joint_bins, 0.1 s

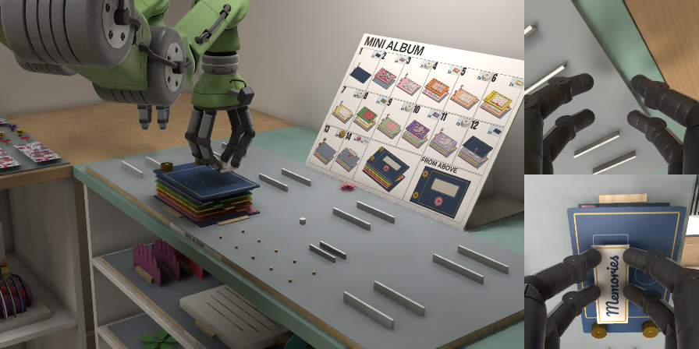R joints -39 -10 62 53 132 132 -9, 416 69 902, 0 -1 -100, -100 2 0, 17, tips 19 -16 147, 18 18 147, -18 18 146, -18 -19 147. L joints 29 3 38 65 51 -136 -103, 476 420 887, 0 0 -100, 57 82 0, 31, tips 18 23 147, 18 -23 146, -18 -23 146, -18 23 146. Torso joints 770. Base. Camera -225 -936 1277, 55 77 -32, 81 -58 1

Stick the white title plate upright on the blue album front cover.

128 129 128 128 128 127 129 4 128 128 128 128 128 128 128 128 128 128 128 128 128 128 128 128 128 128 128 63 128 128 128 128 128 128 128 128 128 128 128 128 128 128 128 128
